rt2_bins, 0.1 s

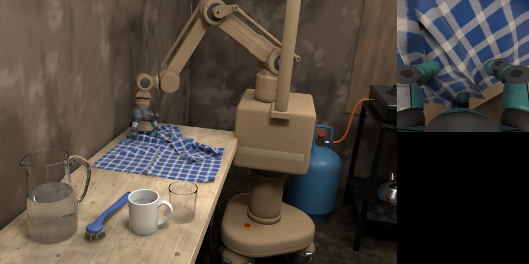R 542 325 24, 2 17 -98, 90 42 9, 74, tips 0 -48 119, 42 24 119, -40 23 119. Camera -14 1713 592, 20 -91 -35, -97 -23 4

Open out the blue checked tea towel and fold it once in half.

0 129 122 128 128 128 133 108 128 128 128 128 128 128 128 128 128
